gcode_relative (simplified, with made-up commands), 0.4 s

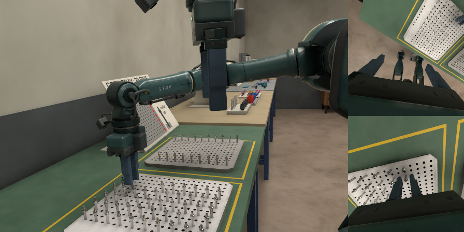R 584 -118 43, 0 0 -100, -33 -95 0, 20. L 397 126 268, 0 0 -100, 0 -100 0, 110. Base. Camera 436 520 319, 5 -98 -19, -100 -4 -7

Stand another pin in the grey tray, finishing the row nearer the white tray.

T1 G91 G1 X0.2 Y-0.1 Z-3.4 A0.0 B0.0 C0.0 S15.3
